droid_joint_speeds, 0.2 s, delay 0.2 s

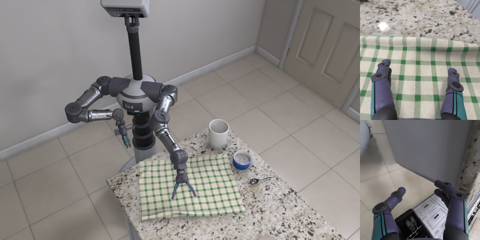R joints 88 27 82 137 -134 -78 75, 275 3 883, 48 34 -81, 60 55 59, 44, tips 0 -28 96, 8 27 97, -8 27 97. L joints 101 -6 -69 52 95 -39 49, 554 364 954, 69 27 -67, 31 -95 -6, 83, tips 0 50 96, 8 -49 97, -8 -50 97. Torso joints 273. Camera 1253 469 2186, -68 -12 -73, -19 98 1

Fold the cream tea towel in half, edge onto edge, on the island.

[0.00, 0.00, 0.00, 0.00, 0.00, 0.00, 0.00, 0.47, 0.000, 0.000, 0.000, 0.000, 0.000, 0.000, 0.000, 0.000, 0.000, -0.08, 0.01, 0.10, 0.01, 0.11, 0.16, -0.15, 0.00, 0.000, 0.000, 0.000, 0.000, 0.000, 0.000, 0.000, 0.000, 0.000, 0.000]
